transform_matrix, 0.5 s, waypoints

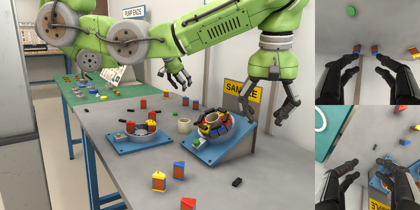R 391 -462 1077, 11 9 -99, -65 76 0, 40, tips 18 -28 147, 18 28 147, -18 28 147, -18 -28 147. L 578 131 1002, 50 5 -87, -10 100 0, 39, tips 18 28 147, 18 -28 147, -18 -28 146, -18 28 146. Base. Camera -62 -785 1263, 46 83 -31, 88 -48 -1
right matrix: -0.755 -0.647 0.108 0.391 -0.641 0.762 0.089 -0.462 -0.140 -0.002 -0.990 1.077; gripper: 0.040; thumb: 0.018 -0.028 0.147; index: 0.018 0.028 0.147; middle: -0.018 0.028 0.147; ring: -0.018 -0.028 0.147
left matrix: -0.861 -0.098 0.499 0.578 -0.087 0.995 0.045 0.131 -0.501 -0.005 -0.866 1.002; gripper: 0.039; thumb: 0.018 0.028 0.147; index: 0.018 -0.028 0.147; middle: -0.018 -0.028 0.146; ring: -0.018 0.028 0.146
base: 0.000 0.000 0.000

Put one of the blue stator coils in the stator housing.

right matrix: -0.755 -0.647 0.108 0.392 -0.641 0.762 0.089 -0.462 -0.140 -0.002 -0.990 1.077; gripper: 0.041
left matrix: -0.750 -0.407 0.521 0.639 -0.334 0.913 0.232 0.176 -0.570 0.000 -0.821 0.975; index: 0.018 -0.027 0.147
